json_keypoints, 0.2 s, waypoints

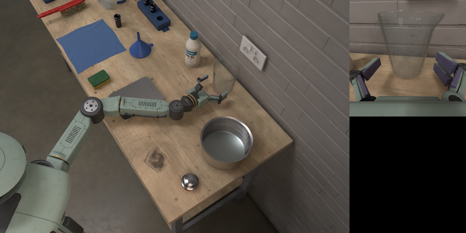R 856 -575 958, 78 -63 -9, -63 -78 0, 120. Camera -87 -581 2198, 51 11 -86, 21 -98 -1
{"arm": {"points": [762.6, -499.5, 969.0, 899.6, -520.0, 958.2, 811.8, -629.1, 958.7]}}

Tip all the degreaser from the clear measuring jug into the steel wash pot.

{"arm": {"points": [736.8, -474.4, 979.1, 873.5, -495.1, 968.2, 786.1, -603.6, 968.7]}}
